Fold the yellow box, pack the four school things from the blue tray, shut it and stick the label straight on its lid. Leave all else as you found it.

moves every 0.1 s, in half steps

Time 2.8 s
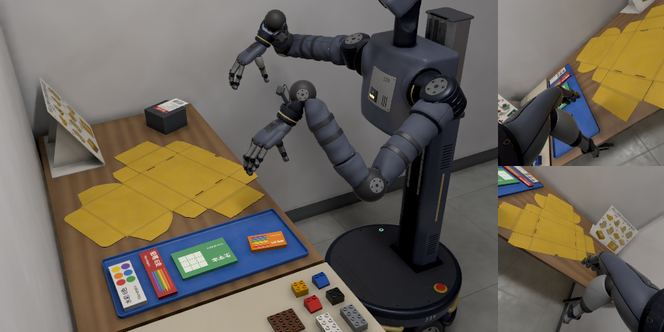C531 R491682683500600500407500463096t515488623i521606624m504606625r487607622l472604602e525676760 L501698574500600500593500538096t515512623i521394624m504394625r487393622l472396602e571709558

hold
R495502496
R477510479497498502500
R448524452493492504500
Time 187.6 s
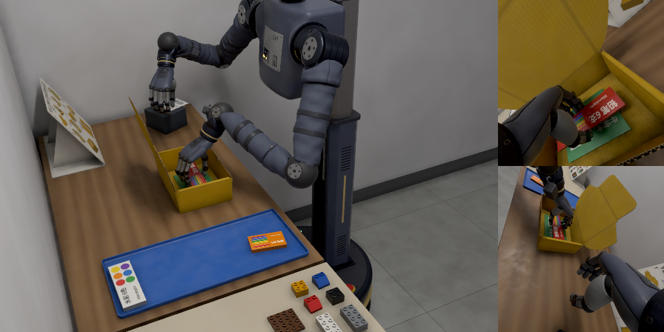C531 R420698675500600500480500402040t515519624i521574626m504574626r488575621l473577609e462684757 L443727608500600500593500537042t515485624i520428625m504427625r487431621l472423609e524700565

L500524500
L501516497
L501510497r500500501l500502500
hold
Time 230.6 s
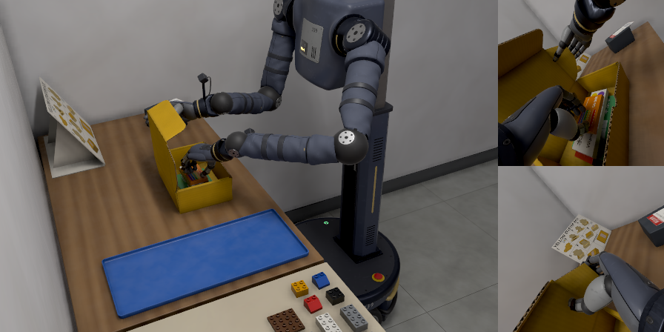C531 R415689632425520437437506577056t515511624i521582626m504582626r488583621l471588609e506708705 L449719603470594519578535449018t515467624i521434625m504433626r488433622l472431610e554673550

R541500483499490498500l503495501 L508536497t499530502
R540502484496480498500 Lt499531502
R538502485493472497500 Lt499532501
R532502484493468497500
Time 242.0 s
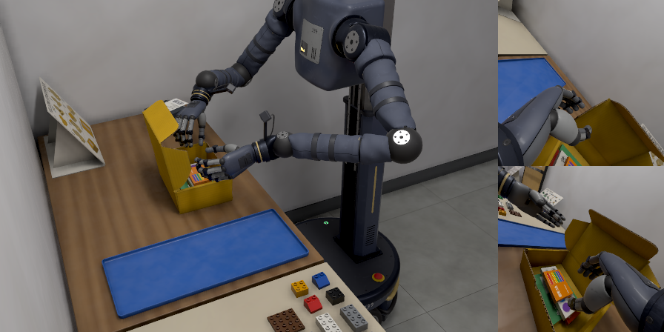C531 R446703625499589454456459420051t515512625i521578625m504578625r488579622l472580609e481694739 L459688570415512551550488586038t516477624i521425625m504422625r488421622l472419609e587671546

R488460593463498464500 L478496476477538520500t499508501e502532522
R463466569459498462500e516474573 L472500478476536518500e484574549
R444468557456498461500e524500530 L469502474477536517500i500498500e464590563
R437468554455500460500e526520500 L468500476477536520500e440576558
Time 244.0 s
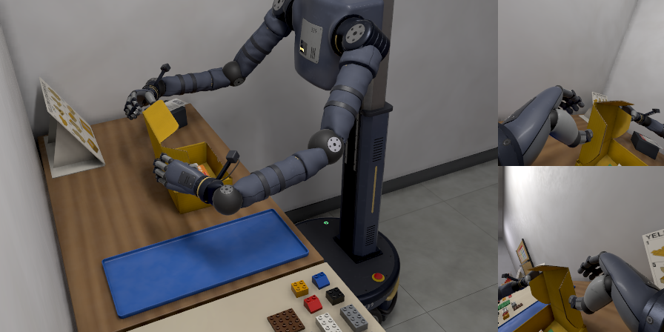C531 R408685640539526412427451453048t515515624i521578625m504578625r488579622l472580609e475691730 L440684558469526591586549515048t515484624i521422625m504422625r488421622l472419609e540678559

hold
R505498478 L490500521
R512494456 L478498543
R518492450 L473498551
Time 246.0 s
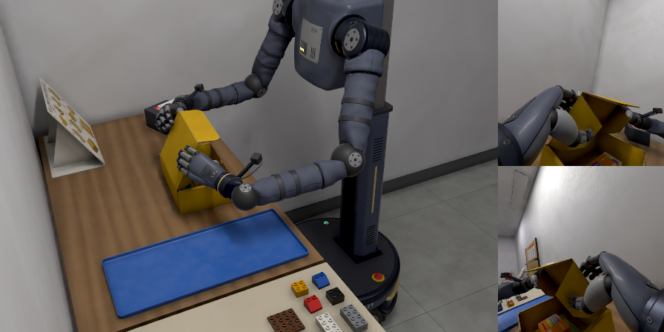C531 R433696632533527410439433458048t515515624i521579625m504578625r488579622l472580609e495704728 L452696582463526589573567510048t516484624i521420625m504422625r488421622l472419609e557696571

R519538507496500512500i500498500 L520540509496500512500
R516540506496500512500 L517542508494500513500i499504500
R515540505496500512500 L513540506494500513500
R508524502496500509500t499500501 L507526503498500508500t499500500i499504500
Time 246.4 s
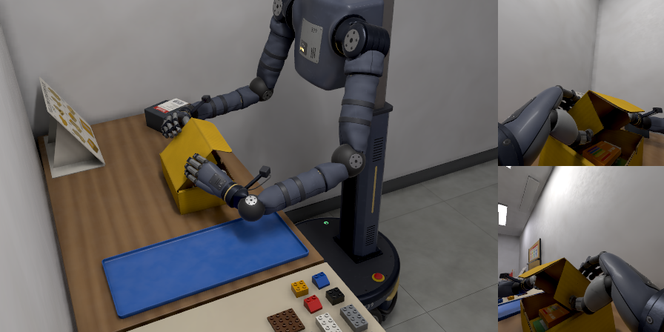C531 R436704633530527409446426460048t515515624i521577625m504578625r488579622l472580609e500707726 L456704584460526588566575507048t515485624i521421626m504421625r488421622l472419609e558699575

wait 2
Ri500501500
Lt499499500
Lm501501501
R502500499
Rt500501500 Li500503500
R502500499 Li501502499
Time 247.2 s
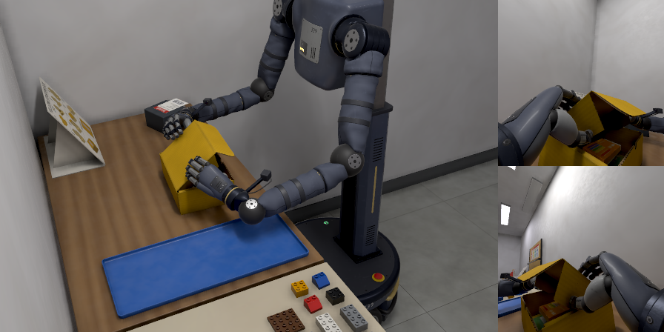C531 R437705633530527408447425461048t514515625i521578625m504578625r488579622l472580609e501707725 L456705584460526588565575508048t515485624i521422626m505421626r488421622l472419609e558699576

Rt501501499
Lt500498499m499501499
Lt500498500
R502496499506496501500 L506500487t500504500i500497500m499496499r500495500l500495500
R503494501515488505500t501500500 L518500462500502500500t500505500i499496500m500495499
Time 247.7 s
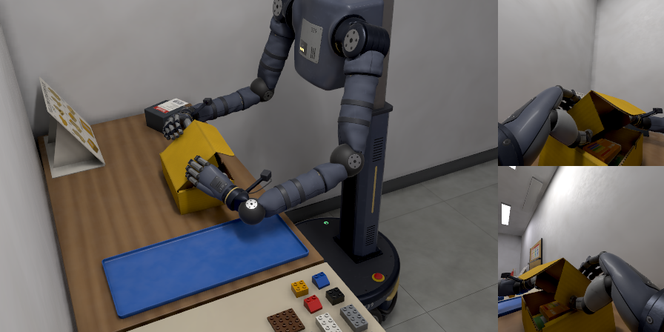C531 R437705633531528409448425459048t515515624i521578625m504578625r488579622l472580609e500707726 L456705583460526588565575507050t515485624i522421625m504420625r488420622l472418609e558699575

R503492501521482508500 L525500443t500505500i499496500m500495500e503480467
R504492502523482509500e451474531 L528498439497502499500t500504500i499497500m500498500e505478466
R504494502518486505500t501500501e463480524 L530486457488498496500e530486469
R502498503t500500501 L529466493474492488500t501500500i500499500
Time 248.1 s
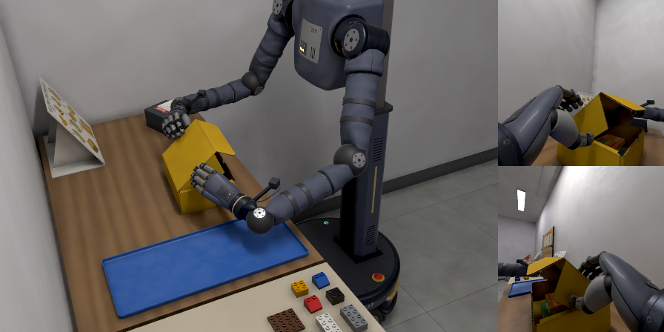C531 R438704634540543419458430442049t515515624i521580625m504579625r488579622l472580609e491702732 L462705572461530587567574504060t515491624i521416625m504416625r488416622l472414609e561695569

R501498502501498502500 L531452518465488482500t500499500
R503500501i500498500 L532446527458486479500i500501500
Ri500497500 L527446530455484479500t500499500
L518450539455484479500
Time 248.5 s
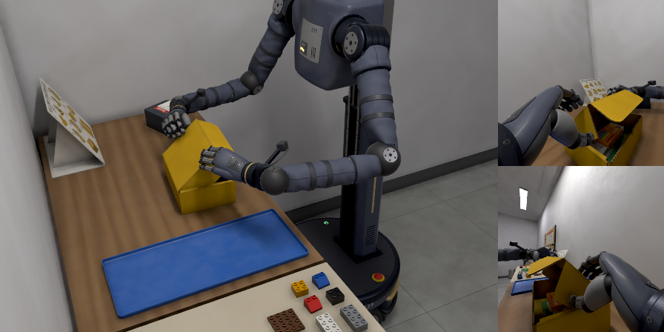C531 R438704634540544419459430442049t515515625i521580626m504579625r488579622l472580609e491702731 L468695576460560569578562491059t515490624i521416625m504416625r488416622l472414609e581688559

L510458548457486480500
L501470554460488483500e510410434
L496480557466488484500e486420445
Ri500497499 L488490560467488486500
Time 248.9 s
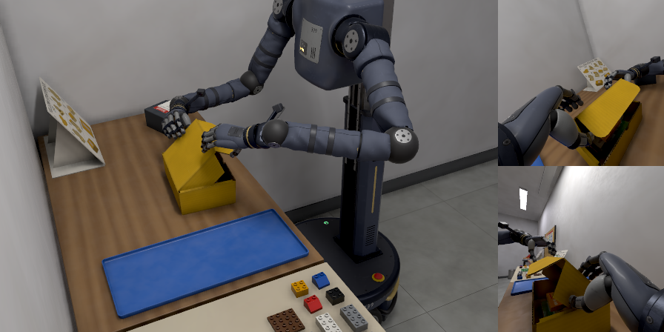C531 R438704634540543419459430442049t515515625i521579626m504579625r488579622l472580609e491702731 L469689586465583544587546483058t515490624i521417625m504416625r488416622l472414609e584670545

L482496564466488484500
Ri500496499 L474498567466488484500
L470500572460486483500
L468500573459484481500
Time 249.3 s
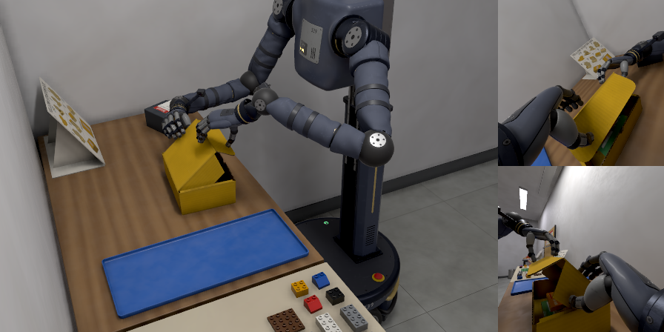C531 R438704634540544419459430442048t515515625i521579625m504579625r488579622l472580609e491702731 L464690600474595517594529481058t515490624i521417625m504416625r488416622l472414609e566675548

Ri501496500 L478498547474488488500
L494498516489496498500
hold
Ri499496500
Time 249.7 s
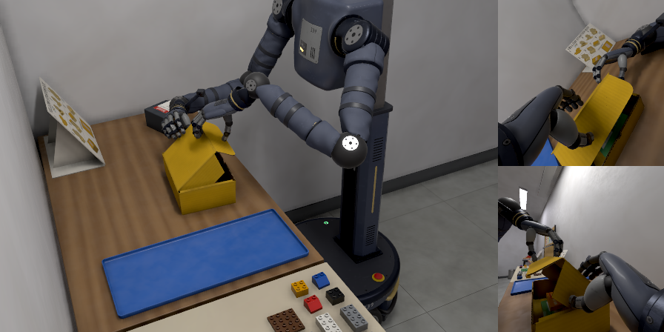C531 R438704634540544419459430442048t515515625i522578625m504579625r488579622l472580609e491702731 L462690605478598504596522482058t515490624i521417625m504416625r488416622l472414609e554678552

L500500500
hold
L497498502
Ri500497500 L498498501
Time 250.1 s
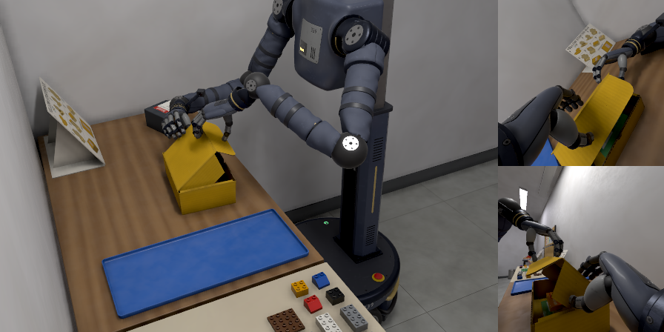C531 R438704634540544419459430442048t515515625i521578625m504578625r488579622l472580609e491702731 L462689606478598504596522482058t515490624i521417625m504416625r488416622l472414609e554678552

hold
L501500502
hold
Ri499497500
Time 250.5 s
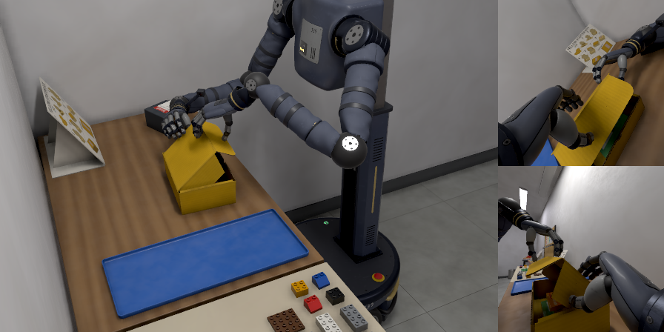C531 R438704634540544419459430442048t515515625i521578625m504578625r488579622l472580609e491702731 L462689606478598504596522482058t515490624i521417625m504416625r488416622l472414609e554678553

L500506500
L498518501500502500500
Ri500498500 L497526502501504502500
L496528500502506506500
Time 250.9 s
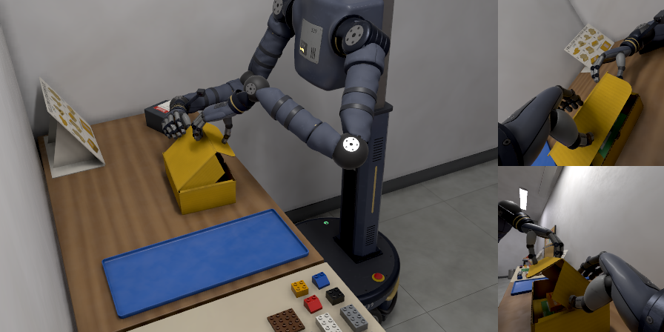C531 R438704634540544419459430442047t515515625i521577626m504578625r488579622l472580609e491702731 L461692606478597505596523481059t515490624i521417625m504416625r488416622l472414609e555679553

L497528499503506512500
Ri500501500 L498528497504504517500
Ri500502500 L497526495504502517500
L494526494503502512500t500498500
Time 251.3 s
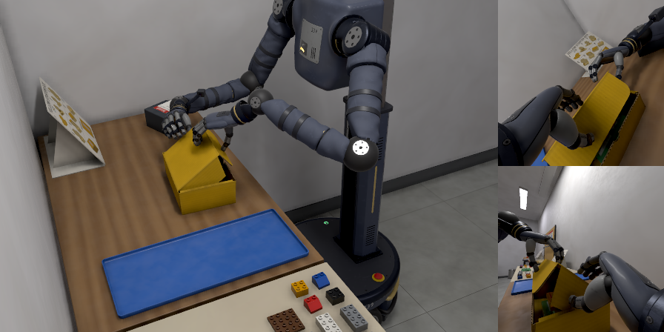C531 R438704634540544419459430442047t515515625i521577626m504578625r488579622l472580609e491702731 L460698606468594508592533478060t515491624i521416625m504416625r488416622l472414609e563681554

L492526495502502511500i501501501
L493524497502502511500
L498524497502502511500t499497500
L503524498503504512500
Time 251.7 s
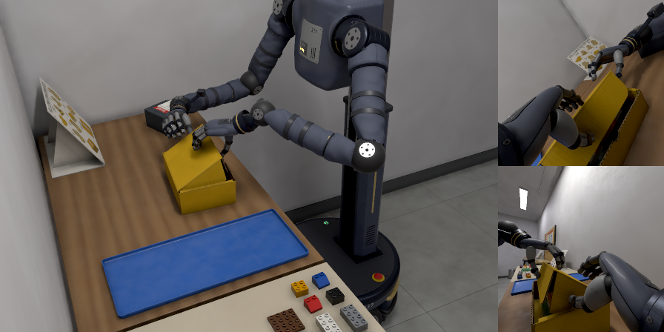C531 R438704634540544419459430442048t515515625i521578626m504578625r488579622l472580609e491702731 L459702605461592510589540478060t516491624i521416626m504416625r488416622l472414609e567683555

L506524498504504510500
L506524501502502506500
L504524502498498497500
L500522504495494482500
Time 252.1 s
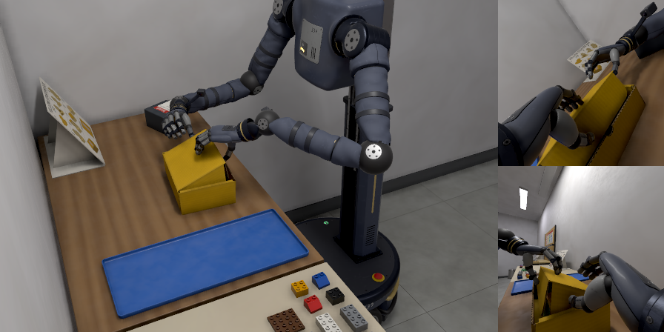C531 R438704634540544419459430442048t515515625i521578626m504578625r488579622l472580609e491702731 L461707606458590512587544477060t516491624i522416626m504416625r488416622l472414609e571685556

L499516503494494480500t498497500
L498510501497498488500i499502499
Lt498496500
L499502498i499502499
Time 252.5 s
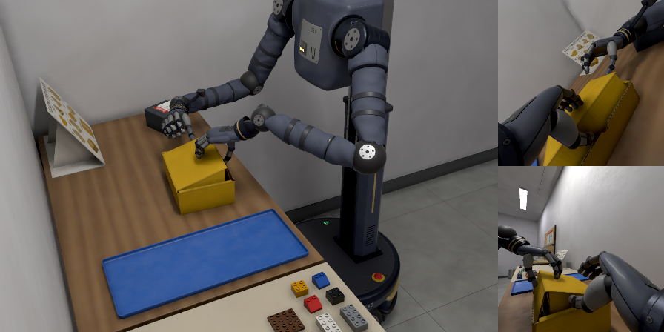C531 R438704634540544419459430442048t515515625i521578626m504578625r488579622l472580609e491702731 L461709606466594509591535478059t515490624i521416625m504416625r488416622l472414609e568685556

Li500503500
R505484516501504502500t500506500i500495500m500495501r500495500l500495500 L503496498497498495500
R516456544502512506500 L512488500495498489500
R531446570504524514500i500495500m500495500r500495500 L520494501496498486500m500501500
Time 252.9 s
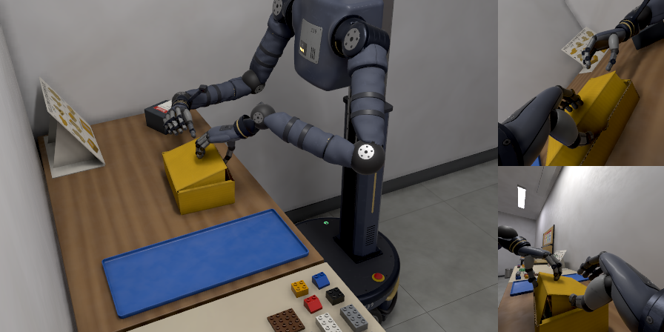C531 R440699640533546418458429443039t515520625i521574626m504574626r488575622l472576609e497702743 L462707606471596507593530479055t514487624i521417625m504416625r488416622l472414609e566684555

R542462585505538523500t500505499i500497499m500498499 L525510503495498482500t501501500
R546476587507548529500t499501500i500499500 L523526502496498483500t501502500
R545482585508552531500m500499500 L513530501t501503500i500504500
R541484583506552532500 L504530500
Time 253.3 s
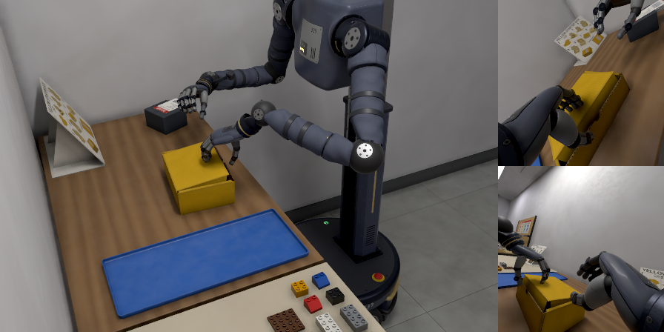C531 R447694657498553415455424453036t515522625i521572625m504573625r488573622l472576609e517701758 L466712606479598505595521479057t515488624i521417625m504416625r488416622l472414609e566685556

R535490580505552530500 L502528499
R524498586506548527500 L502520499
R514502596506542525500 Li500499500
R500506604506534520500 Li500498500
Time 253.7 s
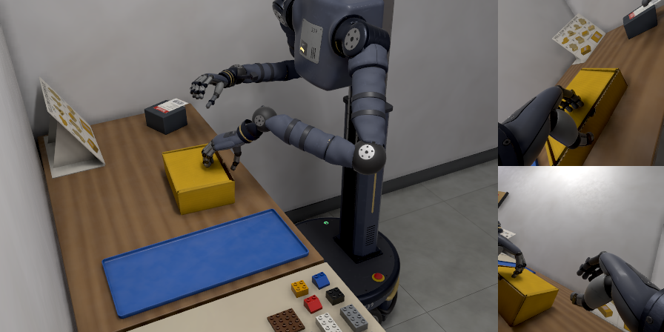C531 R451692677458551425458416466036t515521625i521572625m504572625r488573622l472576609e547699760 L467715606479598505595522479057t515490624i521419625m504415625r488416622l472414609e568686556

R486510611504524514500
R476514615502520511500e542496476 Li500498500m501503501
R470516616502520511500e519492497
R467518619502520511500e507498496
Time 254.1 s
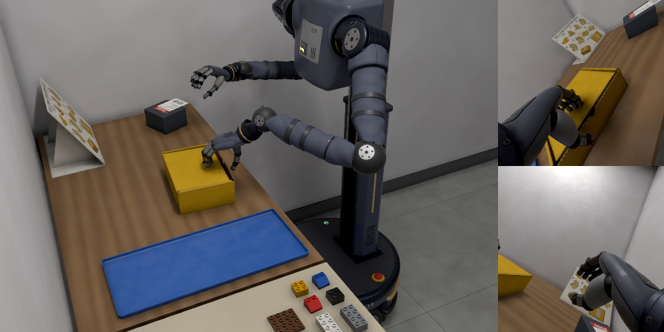C531 R446694701441548435461413470036t515521625i521572625m504572625r488573622l472576609e559697755 L467715606479598505595522479058t515490624i521417625m504416626r488416622l472414609e568685556

R466522617502518511500e495510484 L500502500
R466524614502518511500e485516481
R466522614502520511500e478516488 Lm500503500
R473516588501516509500e481512493
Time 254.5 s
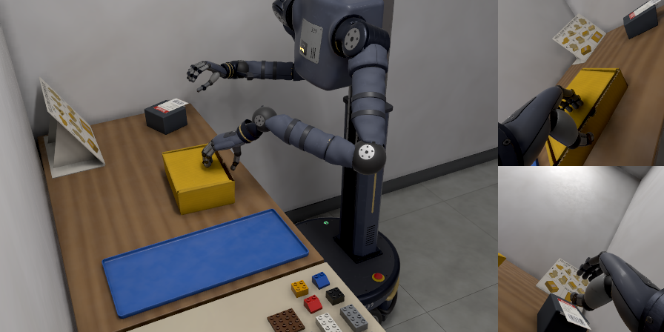C531 R438698727429544445465410474036t515521625i521572625m504572625r488573622l472576609e556700752 L467715606479598505595522479058t515490624i521417625m504416626r488416622l472414609e568686556

R488508544
R496502509
Lm500502499
hold
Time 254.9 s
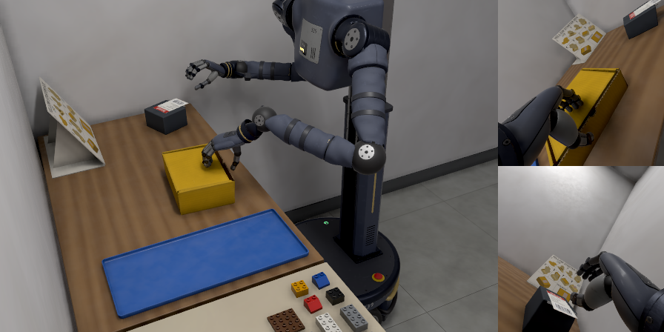C531 R436699732427542447466409475036t515521625i521572625m504572625r488573622l472576609e555700752 L467715606479598505595522479058t515490624i521417625m504416626r488416622l472414609e568686556

hold
R489540498 L498486501t500496500i500505500m500505500r500504500l500505500
R476576496 L495468496t500488500i500512500m500512500r500512500l500512500
R463580495 L480460477502510503500i500512500m500512500r500512500l500512500
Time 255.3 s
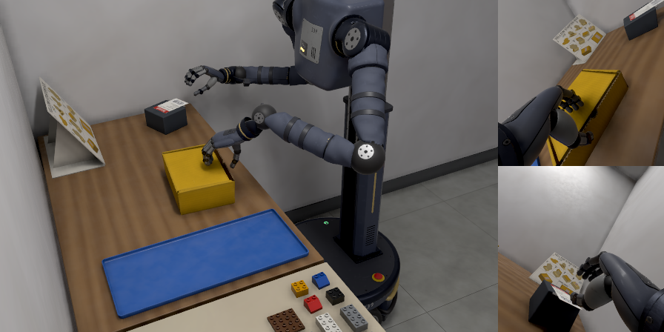C531 R434707732427542447466409475036t515521625i521572625m504572625r488573622l472576609e551703749 L466712606479598505595521479049t515486624i521421625m504422625r488420622l472419609e566685556

R459566495e453518485 L465462453503520505500t500489500i500512500m500512500r500512500l500512500
R461542494e457510496 L455464436505526508500t500490500i500511500m500511500r500512500l500511500
R465518497e465506501 L450466430505530511500t500490500i500504500m500504500r500505500l500505500
R471504495e473504503 L451466427506530513500t500497500i500505500m500505500r500505500l500504500
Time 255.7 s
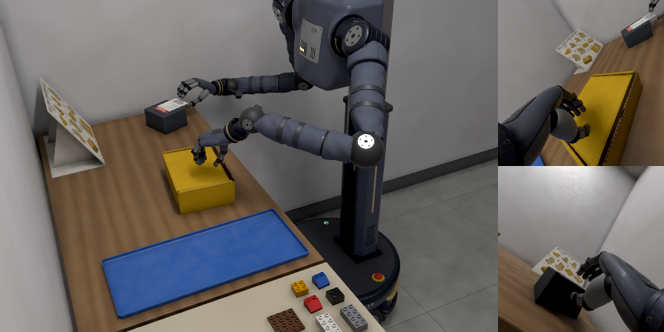C531 R425717731427542447466409475036t515521625i521572625m504572625r488573622l472576609e542706746 L457705594475596512589527463022t515473625i521435625m504436625r488435622l472433609e563674548

R477500493 L451466427508530512500t500496500m500502500
R487500494 L449464428506530513500t501494498i500505499
R496500498 L452464436505528511500t500497500i500502500
L471476462504518507500t501492498i500504499m500503499
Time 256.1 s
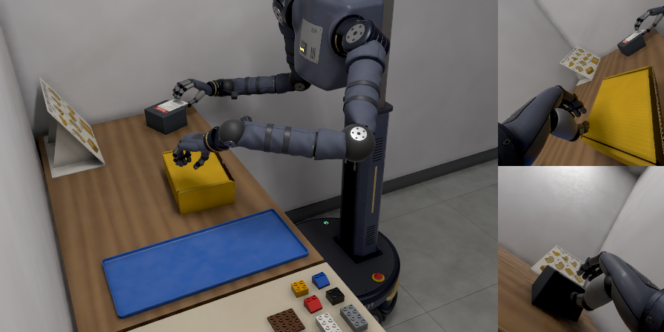C531 R422717730427542447466409475036t515521625i521572625m504572625r488573622l472576609e539707746 L447697578471593521576536446014t515467624i521439625m504438625r488437622l472435609e556668546

Lt500502501i500499501m500500501
Lm500500501
L503500501m500499501
hold
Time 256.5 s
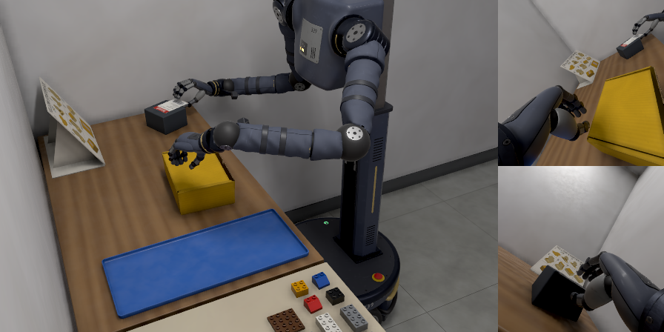C531 R422717730427542447466409475036t515521625i521572625m504572625r488573622l472576609e539707746 L446696577470593523574538444015t515468624i521438626m504438626r488437622l472435609e554669547

hold
hold
L502500499
hold
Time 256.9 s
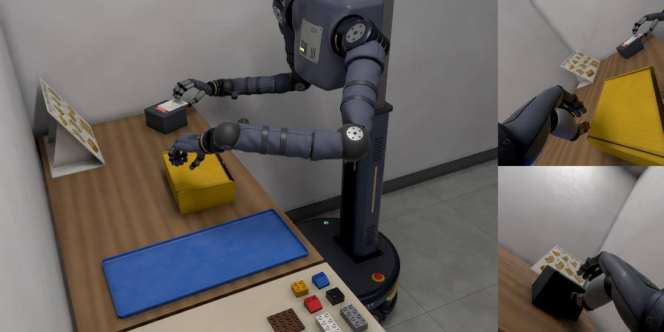C531 R422717730427543447466409475036t515521625i521572625m504572625r488573622l472576609e539707746 L446696577470593523574538444016t515469624i521438626m504438626r488437622l472435609e555669547

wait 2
Rt500506500i500495500m500495500r500495500l501495500
hold
Rt500507500i500494500m500495500r500495500l500495500
Rt500506500i500494500m500495500r500495500l500495500
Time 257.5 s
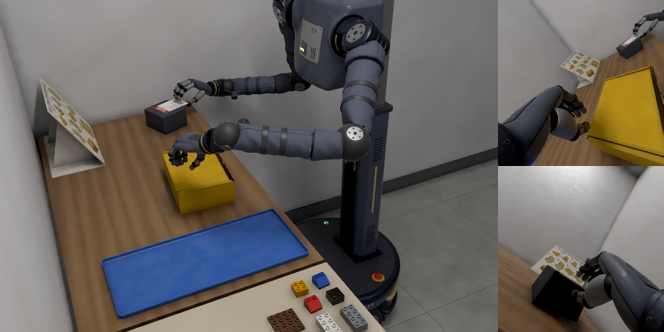C531 R422717730427543447466409475025t515527625i521567626m504567625r488568622l473571609e539707746 L446696577470593523574538444016t515469624i521438626m504438626r488437622l472435609e555669547

Rt500506500i500494500m500495500r500495500l500495500
Rt500505500i500494500m500495500r500495500l500495500
Rt500506500i500494500m500495500r500495500l500495500
Rt500506500i500494500m500495500r500495500l500495500
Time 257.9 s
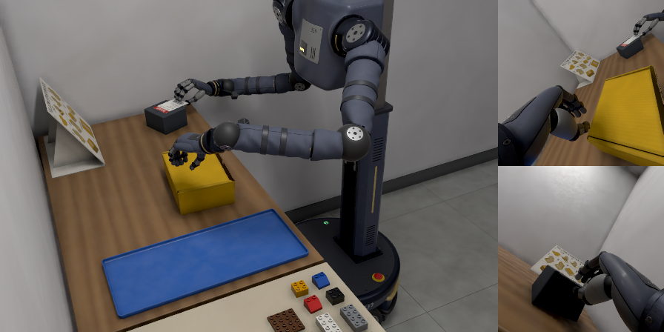C531 R422717730427543447466409475012t515533625i521560626m504562625r488563622l472565609e539707746 L446696577470593523574538444016t515469624i521438626m504438626r488437622l472435609e555669547

Rt500506500i500494500m500495500r500495500l500495500
Rt500506500i500494500m500495500r500495500l500495500
Rt500506500i500494500m500495500r500495500l500495500
Rt500503499i500498499m500495499r500495500l500495500
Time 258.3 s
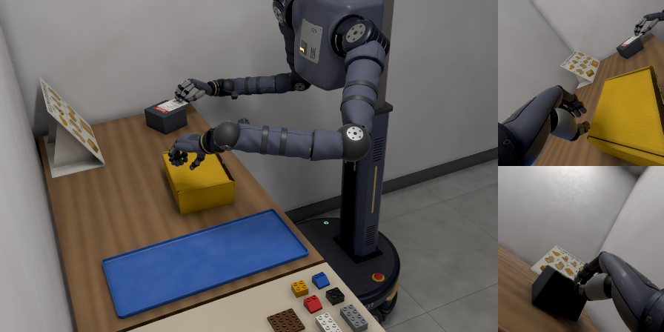C531 R422717730427542447466409475001t515539625i521555627m504556626r488556622l472559609e539707747 L446696577470593523574538444016t515469624i521438626m504438626r488437622l472435609e555669547

Rt500503499i500496499m500499500r500493500l500492500
Rt501510496i500493497m500498499r500493500l500493500
Rt502518493i499491496m500497498
Rt503523491i499490496m500496498r500497499
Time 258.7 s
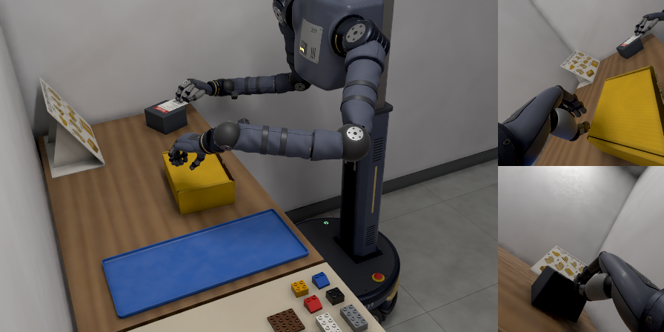C531 R422716730427542447466409475000t515540625i521552626m504554625r487551623l472550609e539707746 L446696577470593523574538444016t515469624i521438626m504438626r488437622l472435609e555669547

Ri499491496r501496498 L500500500
R500500500t502521492i500491496r501495498
R503492501t502520492i499491496r501495498
R506482501i499491496
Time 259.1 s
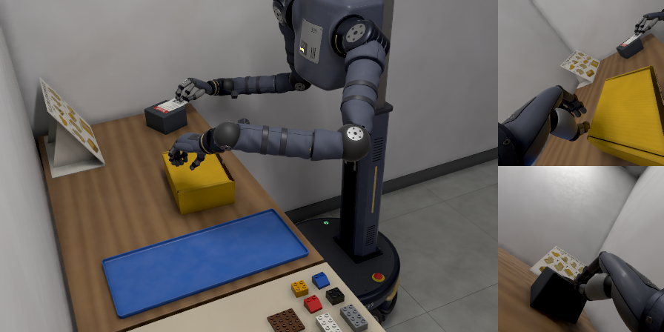C531 R422715730426542447466409475000t515540625i521551626m504553625r487551623l472550609e539706747 L446696577470593523574538444016t515469624i521438626m504438626r488437622l472435609e555669547

R507474500
R510464501
R514450500
R514442496e524486523
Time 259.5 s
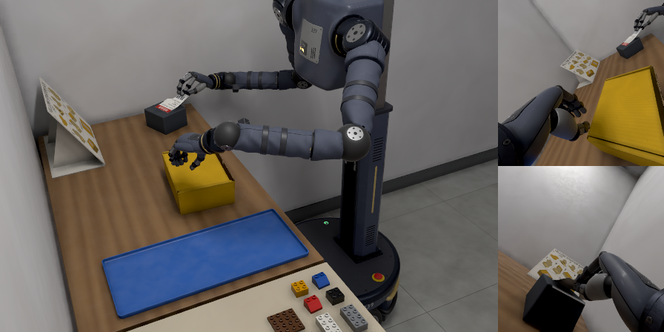C531 R424708730427543447465410475000t514541624i520550625m504553625r488547621l472550609e542705749 L446696577470593523574538444016t515469624i521438626m504438626r488437622l472435609e555669547

R512440490e523484525
R516444473500502500500e526488512
R524452449500508500500e538494492
R530464424500510500500e544498476
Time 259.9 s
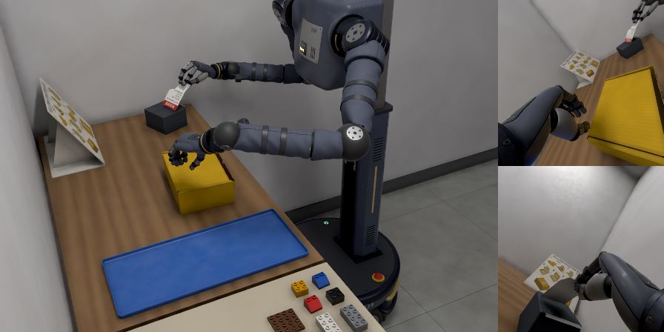C531 R429695722425543450464410476000t514541624i520550625m504554625r488547621l472550609e551702751 L446696577470593523574538444016t515469624i521438626m504438626r488437622l472435609e555669547

R530474410501510502500e541500467
R527480405499512503500e537500465
R527482405498512501500e532500468
R528480406500512500500
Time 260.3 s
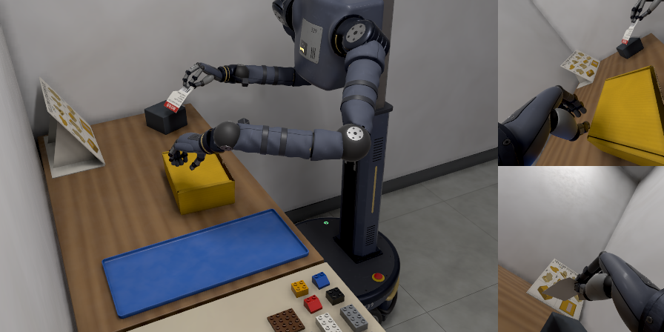C531 R434691704421543456463410479000t514541624i520550625m504554625r488547621l472550609e557702745 L446696577470593523574538444016t515469624i521438626m504438626r488437622l472435609e555669547

R528480406500512500500
R528478406500510500500t504520492i500493497m500496498
R528478406498510501500e463498545
R521486429500508500500e469506515
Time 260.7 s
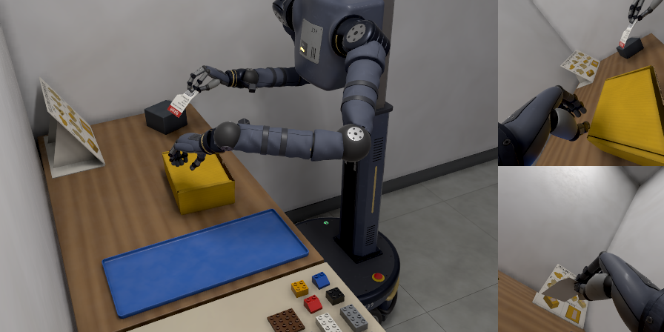C531 R441686684417542463462409482000t514541624i521550625m504554625r488547621l472550609e555701750 L446696577470593523574538444016t515469624i521438626m504438626r488437622l472435609e555669547

R509492466500504500500e486506500
R504498491
hold
hold
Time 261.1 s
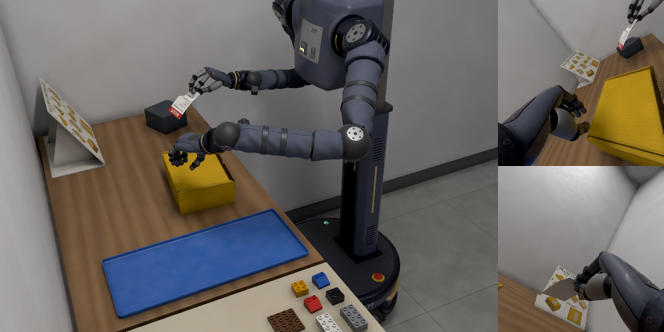C531 R442685679417542464461409483000t514541624i521550625m503554625r488547621l472550609e553702750 L446696577470593523574538444016t515469624i521438626m504438626r488437622l472435609e555669547

hold
hold
Re477494531
Re453486561
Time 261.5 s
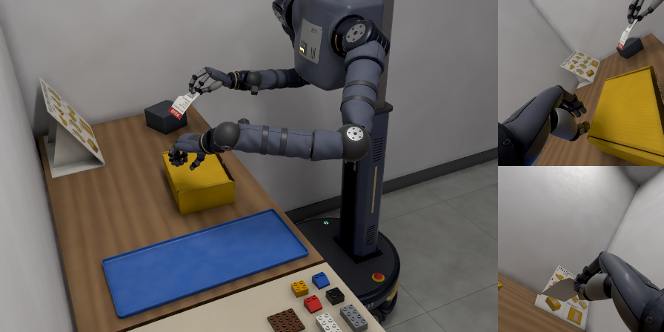C531 R442686679417542464461409483000t514541624i521550625m503554625r488547621l472550609e551701752 L446696576470593523574538444016t515469624i521438626m504438626r488437622l472435609e555669547

Re441480571
Re434476568
Re429472564
Re426468559
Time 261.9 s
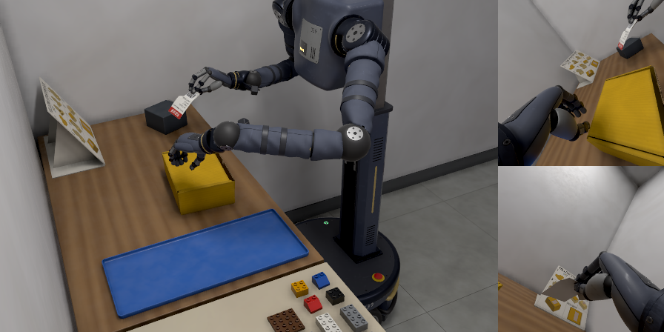C531 R442686679417542464461409483000t514541624i521550625m503554625r488547621l472550609e537696767 L446696577470593523574538444016t515469624i521438626m504438626r488437622l472435609e555669547

Re424464551
Re424464544
Re424462537
Re427462530
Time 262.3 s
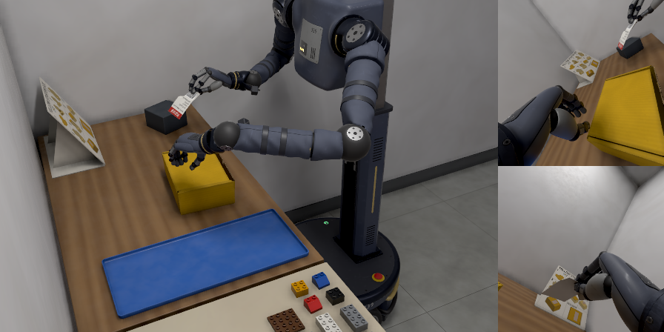C531 R442686679417542464461409483000t514541624i521550625m503554625r488546621l472550609e520689777 L446696577470593523574538444016t515469624i521438626m504438626r488437622l472435609e555669547

Re427460523
Re431462518
Re435462513
Rt505520492m501495497e439464508
